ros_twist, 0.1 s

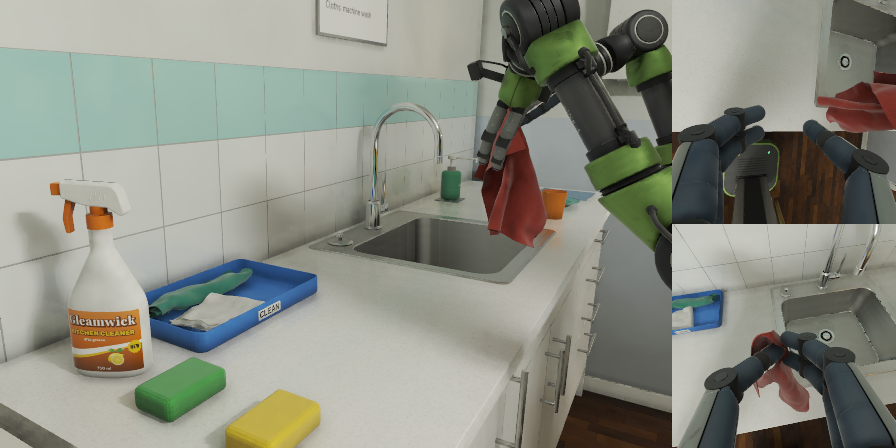R 612 -160 341, 78 -9 -62, -9 -100 3, 0, tips 0 -8 146, 12 5 148, -12 4 147. L 583 50 293, 33 -25 -91, 0 -97 26, 38, tips 0 28 146, 12 -27 147, -12 -27 147. Base. Camera 331 908 381, 53 -81 -24, -84 -55 1

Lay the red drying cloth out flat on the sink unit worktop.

right_twist: {linear: {x: -0.022, y: 0.039, z: -0.001}, angular: {x: 0.00, y: 0.00, z: 0.00}}
right_gripper: {position: 0.000}
right_thumb: {thumb_x: 0.000, thumb_y: 0.000, thumb_z: 0.000}
right_index: {index_x: 0.000, index_y: 0.000, index_z: 0.000}
right_middle: {middle_x: 0.000, middle_y: 0.000, middle_z: 0.000}
left_twist: {linear: {x: 0.059, y: -0.023, z: 0.002}, angular: {x: -0.22, y: 0.59, z: 0.17}}
left_gripper: {position: 0.037}
left_thumb: {thumb_x: 0.000, thumb_y: 0.000, thumb_z: 0.000}
left_index: {index_x: 0.000, index_y: 0.000, index_z: 0.000}
left_middle: {middle_x: 0.000, middle_y: 0.000, middle_z: 0.000}
cmd_vel: {linear: {x: 0.000, y: 0.000}, angular: {z: 0.00}}
